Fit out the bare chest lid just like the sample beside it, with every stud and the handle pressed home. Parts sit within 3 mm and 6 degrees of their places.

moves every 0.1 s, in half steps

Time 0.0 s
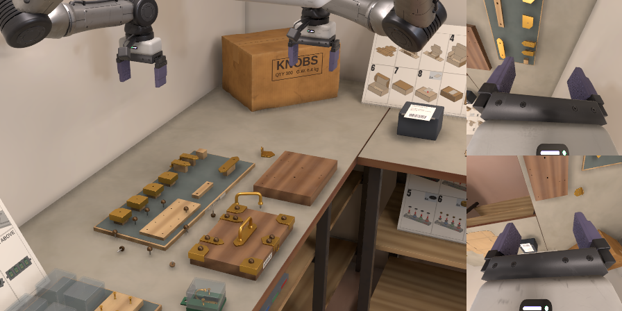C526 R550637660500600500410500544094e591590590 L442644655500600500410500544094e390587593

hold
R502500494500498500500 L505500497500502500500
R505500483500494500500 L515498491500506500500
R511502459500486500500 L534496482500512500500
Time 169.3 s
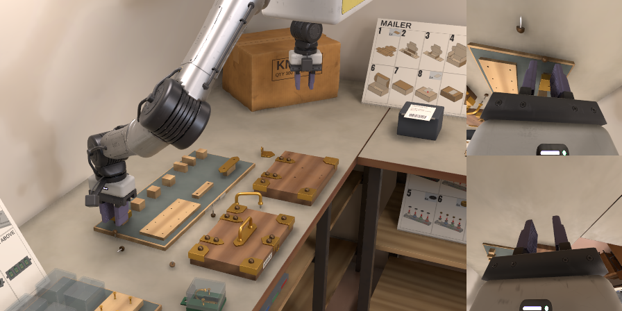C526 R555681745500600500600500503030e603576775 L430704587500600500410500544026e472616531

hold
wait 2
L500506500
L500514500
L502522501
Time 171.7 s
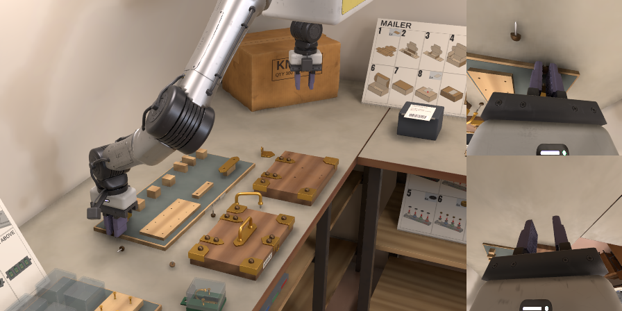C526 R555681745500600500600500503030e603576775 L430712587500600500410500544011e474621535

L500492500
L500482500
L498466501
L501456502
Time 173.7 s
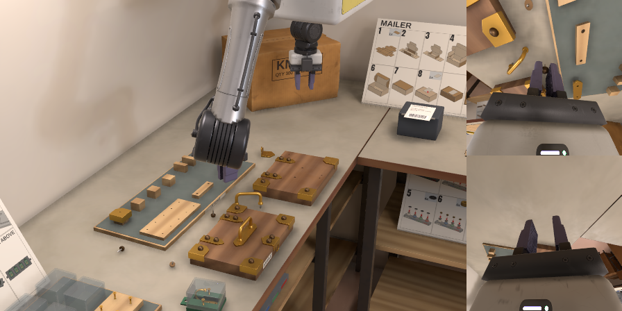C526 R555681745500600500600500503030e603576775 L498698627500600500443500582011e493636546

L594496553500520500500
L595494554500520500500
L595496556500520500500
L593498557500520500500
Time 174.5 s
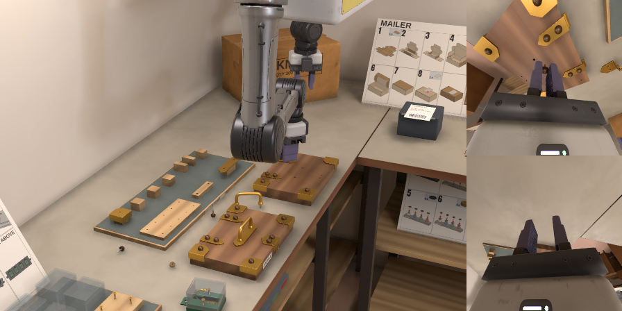C526 R555681745500600500600500503030e603576775 L538697652499600500470500595011e511647572

L593498555500520500500
L589498554500520500500
L589498554501520498500
L588498552501520498500
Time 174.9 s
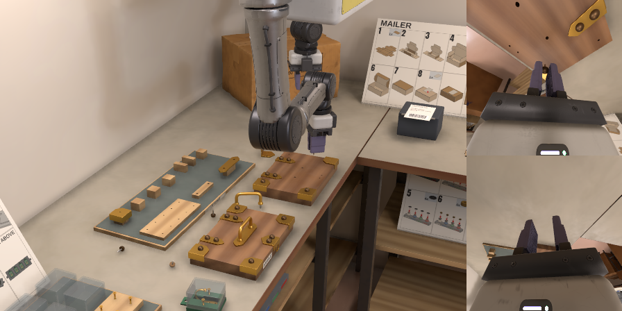C526 R555681745500600500600500503030e603576775 L557696663500600500484500599011e522648588

L572508542502516501500
L554518531502512501500
L529522516
L511518505
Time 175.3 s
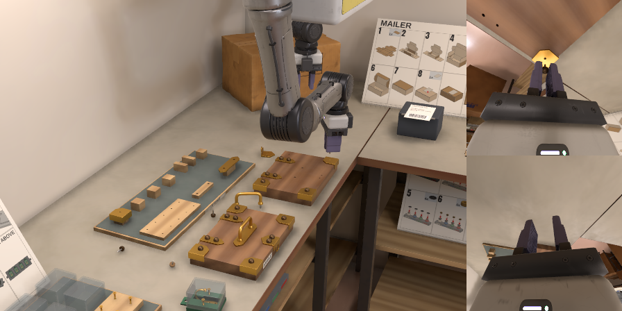C526 R555681745500600500600500503030e603576775 L567700669499600500491499600011e528646597

L502512501
hold
hold
L500500500
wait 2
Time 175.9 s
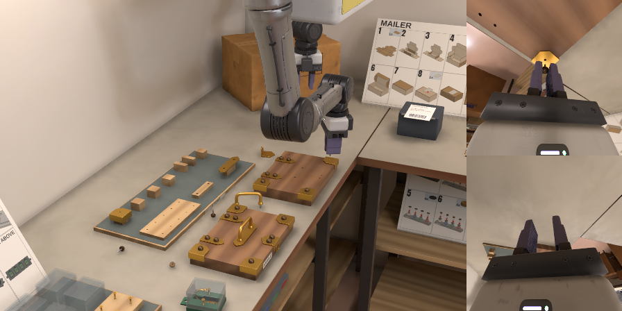C526 R555681745500600500600500503030e603576775 L567701669499600501491499600011e529646597

hold
L500504500494502498500
L500508500490502497500
L499512502490500497500
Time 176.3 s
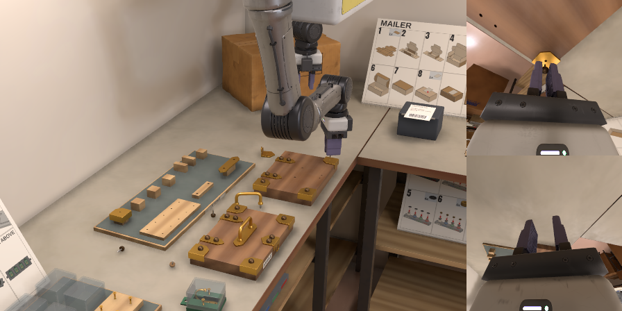C526 R555681745500600500600500503030e603576775 L567702669500600496492504600011e529646599

L500516500490498499500
L500518500
L499516502498500499500
L499512502
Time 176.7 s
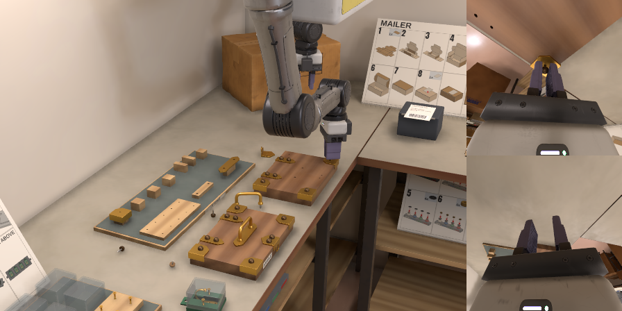C526 R555681745500600500600500503030e603576775 L567705669501600492491508599011e530646601

L500508500
L500506500
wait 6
L500504500
hold
L499506502
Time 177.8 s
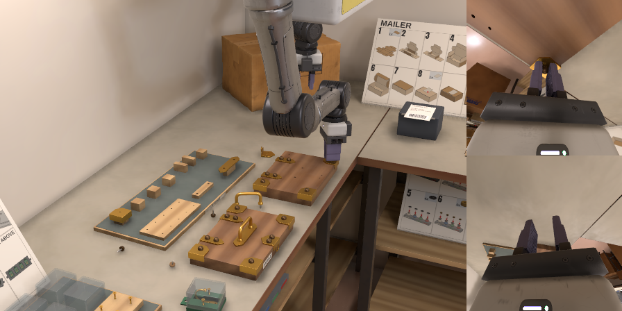C526 R555681745500600500600500503030e603576775 L567706669501600492491508599011e530646601

L499506502500500500514
L499506502500500500505
hold
hold
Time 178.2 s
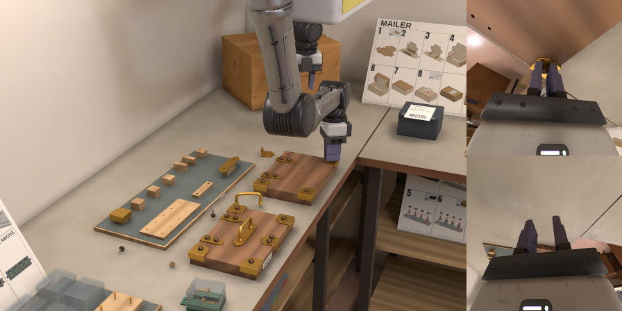C526 R555681745500600500600500503030e603576775 L567707669501600492491508599015e530646602

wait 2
L500502500
L500498500
L500496500502500501500
L501488498506500500500
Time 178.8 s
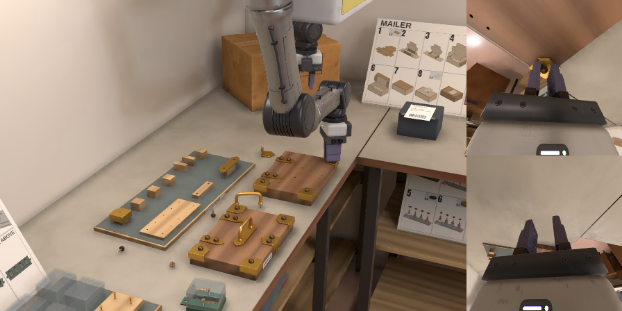C526 R555681745500600500600500503030e603576775 L567706670501600493491507599016e530646602

L501484498510500501500
L501486498510500501500
L502492501508500502500
L500496500506500502500
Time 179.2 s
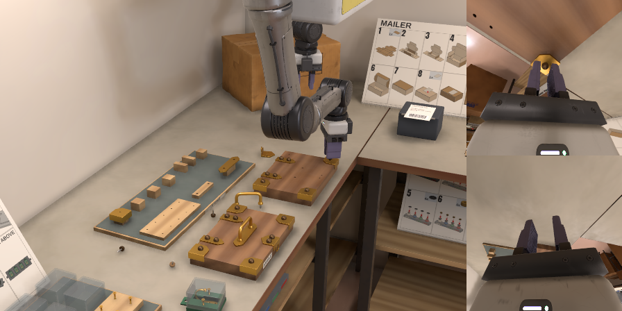C526 R555681745500600500600500503030e603576775 L567704669500600499491501600016e529646598

hold
hold
L500500500500500500484
hold
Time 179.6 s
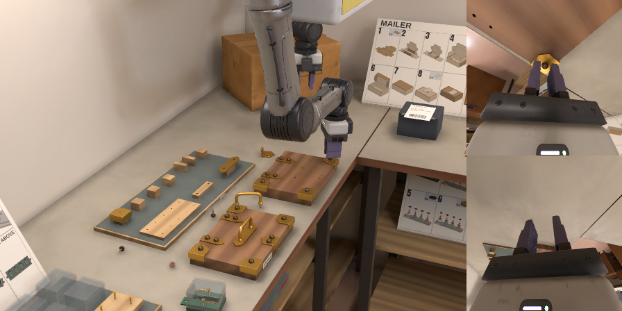C526 R555681745500600500600500503030e603576775 L567703669500600501491499600016e529646598

hold
hold
hold
hold
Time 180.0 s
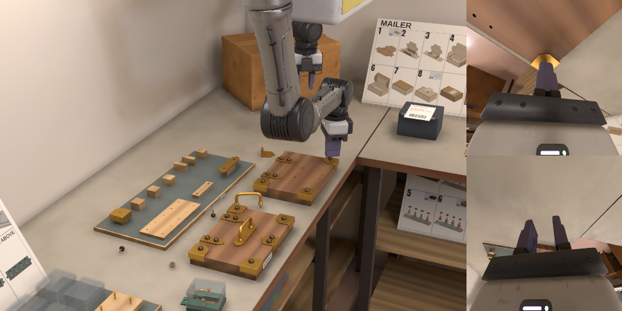C526 R555681745500600500600500503030e603576775 L567703669500600501491499600000e529646598

hold
L500504500
L500508500
L499512502
L499518502
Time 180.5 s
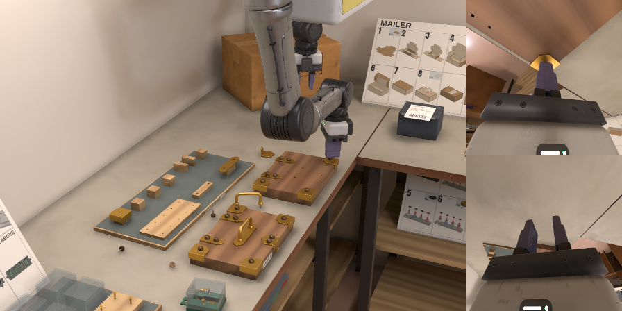C526 R555681745500600500600500503030e603576775 L567704669500600501491499600000e529646598

L500520500
L500518500
L500516500
hold
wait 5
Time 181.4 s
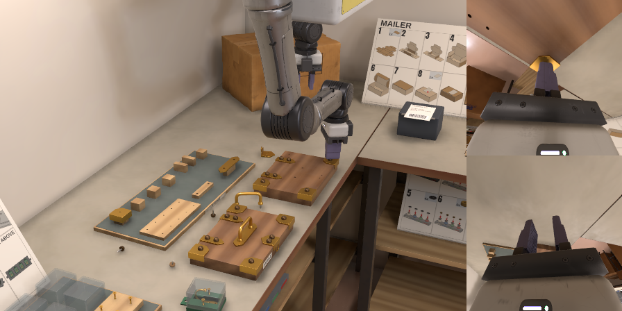C526 R555682745500600500600500503030e603576775 L567705669499600500491499600000e529646598

L500508500
L498498499
L495482497
L484468492500498500540
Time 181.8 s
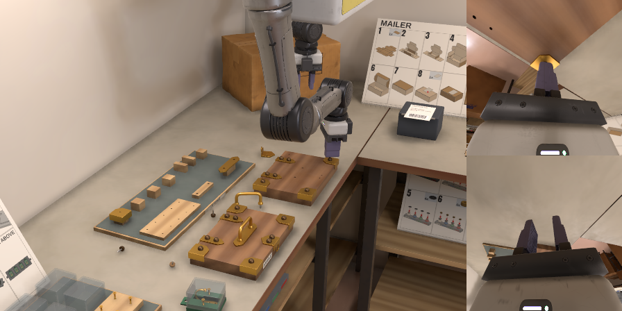C526 R555681746500600500600500503030e603576775 L567703669500600501491499600000e529647598

L460470479500492500540
L434482466500486500540
L415492455498482499540
L405500450498480499540
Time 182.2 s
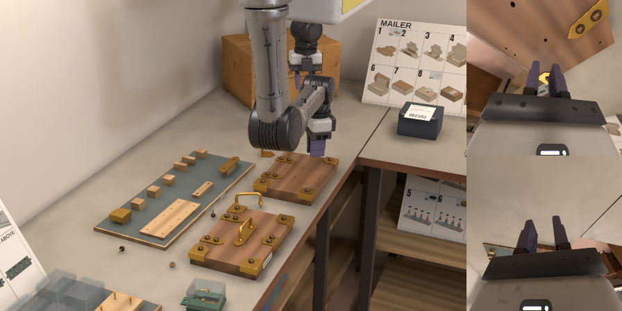C526 R555681745500600500600500503030e603576775 L552699661500600500480500598023e521648588

L401502451500480500533
L401502451500480500500
L403502452500480500500e457492437
L405502452499480502500
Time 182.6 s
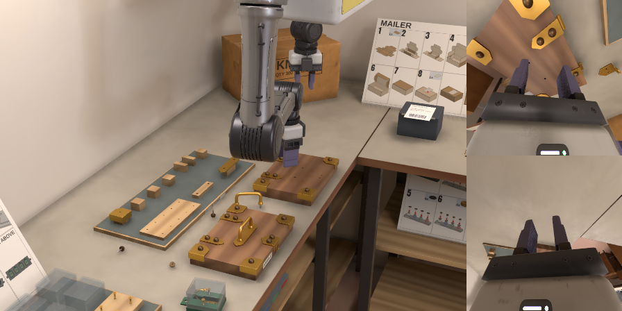C526 R555681745500600500600500503030e603576775 L531699651500600500466500594052e510647574

L404502450499480502500
L402500447500480500500
L402500449500478500500
L405502450500478500500
